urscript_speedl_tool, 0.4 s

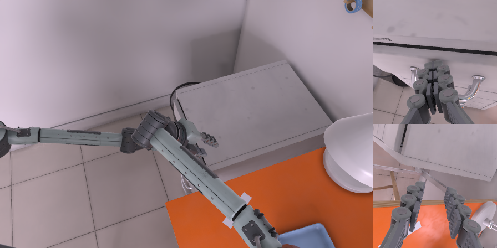R 49 676 349, 51 82 26, 73 -57 38, 30. L -29 873 512, 59 65 49, 64 0 -77, 0. Camera 962, -1 85 53, 100 1 0

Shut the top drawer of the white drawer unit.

speedl(in_tool([0.000, 0.000, 0.000, 0.00, 0.00, 0.00]), a=5) # right
rq_move(189) # right
speedl(in_tool([0.025, 0.014, 0.026, 0.00, 0.00, 0.00]), a=5) # left
rq_move(255) # left
